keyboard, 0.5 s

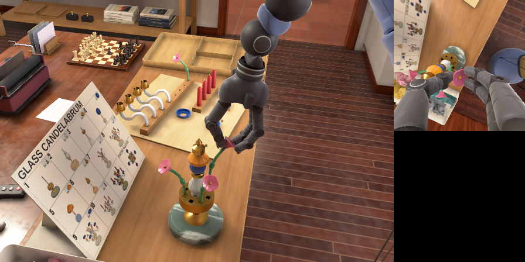R 97 593 764, -15 99 -5, 98 16 12, 19, tips 0 -21 176, 15 19 178, -15 21 178. Base. Camera 861, 2 59 80, 100 -3 0

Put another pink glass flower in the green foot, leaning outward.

> a2 f9 e1 l1 x15
